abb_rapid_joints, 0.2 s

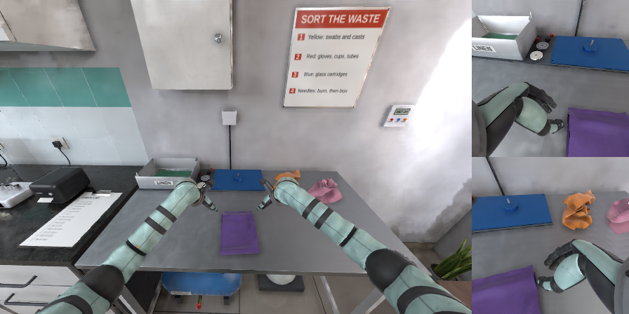R joints 53 29 -41 76 67 -82 116, 602 -94 68, 1 63 -78, 75 -52 -41, 23, tips 13 21 104, 18 57 105, 3 57 105. L joints 44 22 -23 80 60 -94 110, 589 111 68, 1 -63 -78, -76 -51 40, 23, tips 13 -22 104, 18 -57 105, 3 -57 105. Torso joints 334. Base. Head 1 27. Camera 109 2 599, 87 2 -50, 2 -100 0
T_ROB_R: MoveAbsJ [52.7,29.4,-40.5,75.8,67.3,-82.5,116.3], vmax, fine, tool0;
T_ROB_R: g_MoveTo 22.7;
T_ROB_R: Set_thumb [12.5,21.5,104.2];
T_ROB_R: Set_index [17.7,56.8,105.4];
T_ROB_R: Set_middle [3.2,56.8,105.5];
T_ROB_L: MoveAbsJ [43.7,21.9,-23.1,80.3,60.4,-93.8,110.2], vmax, fine, tool0;
T_ROB_L: g_MoveTo 22.9;
T_ROB_L: Set_thumb [12.8,-21.6,104.3];
T_ROB_L: Set_index [18.1,-57.1,105.0];
T_ROB_L: Set_middle [3.3,-57.2,104.9];
Set_torso [333.6];
Set_base [0.0,0.0,0.0];
Set_head [1.4,27.1];

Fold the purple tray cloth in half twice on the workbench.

T_ROB_R: MoveAbsJ [52.8,29.6,-40.4,75.8,67.7,-82.7,116.2], vmax, fine, tool0;
T_ROB_R: g_MoveTo 22.6;
T_ROB_R: Set_thumb [12.3,21.2,104.4];
T_ROB_R: Set_index [17.6,57.1,105.0];
T_ROB_R: Set_middle [3.2,56.4,105.4];
T_ROB_L: MoveAbsJ [43.8,22.0,-22.9,80.4,60.7,-94.2,110.2], vmax, fine, tool0;
T_ROB_L: g_MoveTo 23.0;
T_ROB_L: Set_thumb [12.7,-21.6,104.3];
T_ROB_L: Set_index [18.0,-57.1,104.6];
Set_base [-0.1,0.0,0.0];
Set_head [1.5,27.2];
